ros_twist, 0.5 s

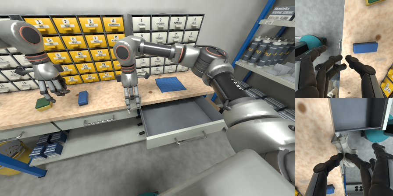R 538 -90 960, 1 0 -100, -99 13 -1, 1, tips 0 -10 145, 23 78 145, 0 8 147, -23 78 145. L 621 224 1012, 0 0 -100, 99 -12 0, 7, tips 0 13 145, 23 -51 147, 0 -11 147, -23 2 139. Base. Camera 129 -29 1304, 70 -26 -66, -35 -94 0

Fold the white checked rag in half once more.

right_twist: {linear: {x: 0.013, y: -0.015, z: -0.110}, angular: {x: -0.01, y: 0.00, z: 0.04}}
right_gripper: {position: 0.000}
right_thumb: {thumb_x: 0.000, thumb_y: 0.000, thumb_z: 0.000}
right_index: {index_x: 0.000, index_y: 0.000, index_z: 0.000}
right_middle: {middle_x: 0.000, middle_y: 0.000, middle_z: 0.000}
right_ring: {ring_x: 0.000, ring_y: 0.000, ring_z: 0.000}
left_twist: {linear: {x: 0.000, y: 0.000, z: 0.000}, angular: {x: 0.00, y: 0.00, z: 0.00}}
left_gripper: {position: 0.007}
left_thumb: {thumb_x: 0.000, thumb_y: 0.000, thumb_z: 0.000}
left_index: {index_x: 0.000, index_y: 0.000, index_z: 0.000}
left_middle: {middle_x: 0.000, middle_y: 0.000, middle_z: 0.000}
left_ring: {ring_x: 0.000, ring_y: 0.000, ring_z: 0.000}
cmd_vel: {linear: {x: 0.000, y: 0.000}, angular: {z: 0.000}}
